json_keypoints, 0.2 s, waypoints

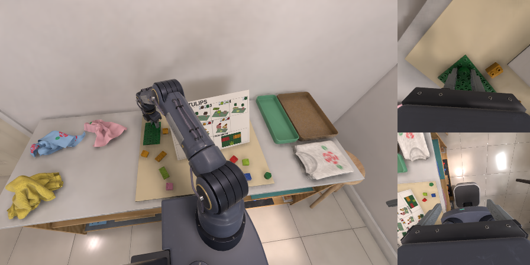R 376 30 484, 0 0 -100, 0 -100 0, 110. L -194 722 31, 0 0 -100, 68 -73 0, 31. Base. Head 82 55. Camera -18 70 832, 8 57 -82, 99 -14 0
{"right": {"points": [376.3, 29.9, 604.5, 376.2, 94.9, 484.5, 376.1, -35.1, 484.4]}, "left": {"points": [-194.4, 721.9, 151.4, -176.7, 703.7, 31.4, -211.3, 741.1, 31.4]}, "base": [0.0, 0.0, 0.000], "head": [1.430, 0.961]}

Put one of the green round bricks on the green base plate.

{"right": {"points": [376.1, 30.4, 604.9, 376.1, 95.3, 484.8, 376.0, -34.7, 484.9]}, "left": {"points": [-192.9, 720.6, 137.2, -186.0, 714.1, 17.1, -199.7, 728.9, 17.2]}}
